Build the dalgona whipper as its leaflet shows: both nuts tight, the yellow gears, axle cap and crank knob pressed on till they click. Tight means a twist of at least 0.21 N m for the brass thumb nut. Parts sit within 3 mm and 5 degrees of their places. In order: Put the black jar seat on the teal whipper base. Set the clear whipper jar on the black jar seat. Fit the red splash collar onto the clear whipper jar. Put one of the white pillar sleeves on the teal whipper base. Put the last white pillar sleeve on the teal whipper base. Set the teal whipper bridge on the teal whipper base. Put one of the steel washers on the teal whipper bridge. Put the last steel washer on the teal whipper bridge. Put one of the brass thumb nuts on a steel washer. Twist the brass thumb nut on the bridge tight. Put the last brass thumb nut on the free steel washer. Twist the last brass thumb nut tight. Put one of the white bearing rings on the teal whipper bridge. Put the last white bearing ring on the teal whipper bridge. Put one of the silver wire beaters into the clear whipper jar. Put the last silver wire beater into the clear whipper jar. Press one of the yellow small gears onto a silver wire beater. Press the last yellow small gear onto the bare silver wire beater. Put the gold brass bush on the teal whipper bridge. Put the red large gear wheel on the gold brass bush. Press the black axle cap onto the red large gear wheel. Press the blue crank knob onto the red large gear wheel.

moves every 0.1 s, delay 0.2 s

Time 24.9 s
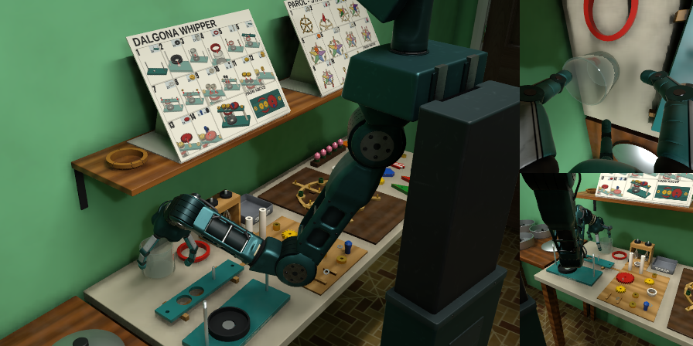C527 R437700543473593524528532409114t500435652i556533653m443533653e518677503

R491508513495502495500
R496508505494501494500
R498509502494501493500
R499510502493501493500
R499511502493501493500
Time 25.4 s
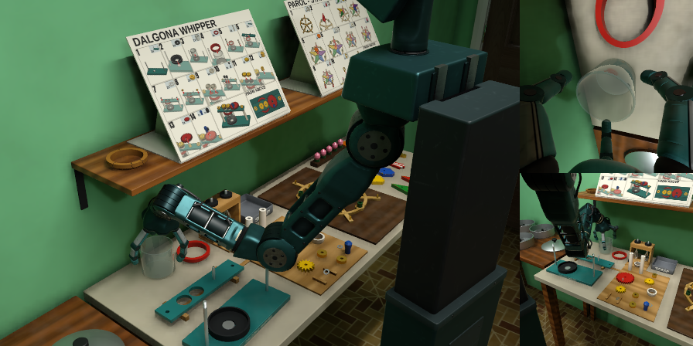C527 R432704549482597516527521406114t500435652i556533653m443533653e509671508

R499511502494500493500
R499510502494500493500
R499509501494500493500
R499509500495500494500
R500508500496500495500
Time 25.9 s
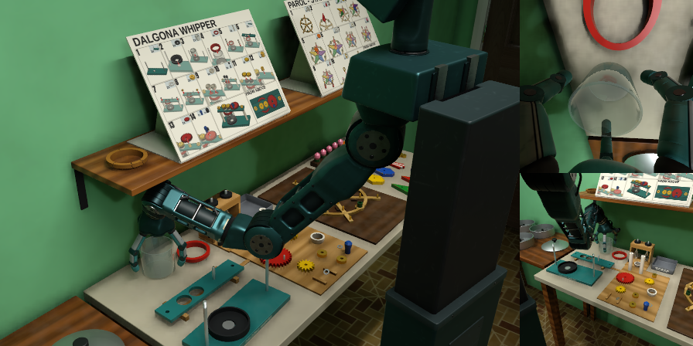C527 R432710550496600504528505404114t500435652i556533653m443533653e502665512

R500505500497500497500
hold
hold
hold
Rt500507500i496498500m504498500
hold
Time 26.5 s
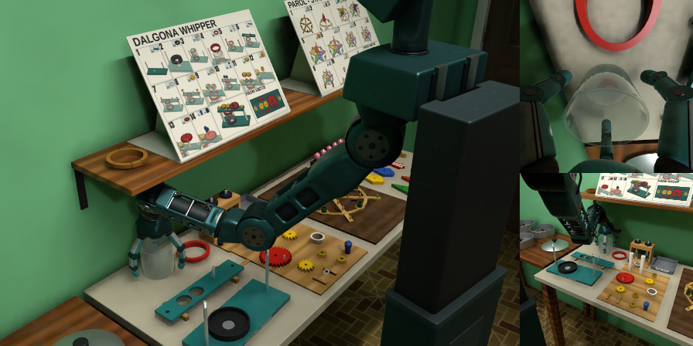C527 R432712550501600500529500404114t500435652i556533653m443533653e500663513

Rm504498500
Rt500501500i496498500m504498500
Ri496498500m504498500
Rt500501500i496498500m504498500
Rt500502500i496498500m504498500
Rt500503500i496498500m504498500
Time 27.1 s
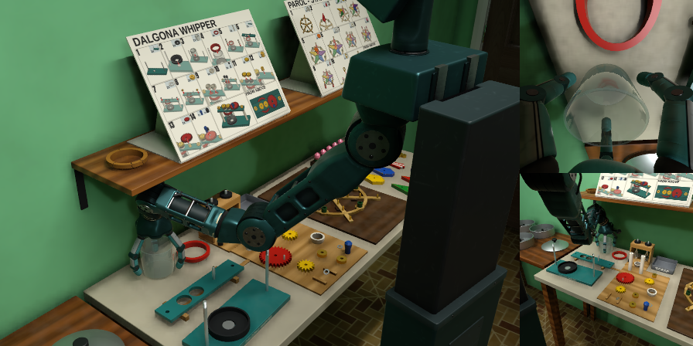C527 R432712550501600500529500404101t500441653i550529653m449529653e500663513

Rt500503500i496498500m504498500
Rt500503500i496498500m504498500
Rt500504500i496498500m504498500
Rt500504500i496498500m504498500
Rt500505500i496498500m504498500
